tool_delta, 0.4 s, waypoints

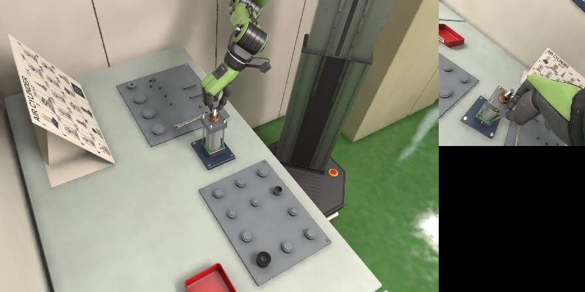R 15 719 744, 0 100 2, -87 1 -49, 0, tips 15 37 124, 16 57 126, 6 44 71, -10 40 62. Base. Camera 881, 2 77 64, 100 -3 0

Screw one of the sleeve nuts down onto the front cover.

R500500501503509523500t502513495i503486495m500500496r500501496 B500500500
